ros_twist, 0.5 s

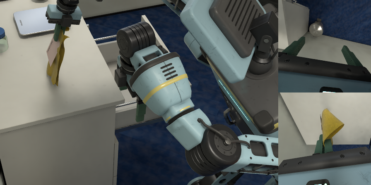R 538 -554 1020, 28 -1 -96, -96 0 -28, 3. L 465 -41 1179, 0 0 -100, 0 100 0, 110. Camera 813 730 2064, -30 -64 -71, -93 37 6

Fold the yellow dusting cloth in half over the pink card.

right_twist: {linear: {x: -0.111, y: 0.000, z: -0.097}, angular: {x: 0.00, y: -0.57, z: -0.01}}
right_gripper: {position: 0.000}
left_twist: {linear: {x: 0.000, y: 0.000, z: 0.000}, angular: {x: 0.00, y: 0.00, z: 0.00}}
left_gripper: {position: 0.110}
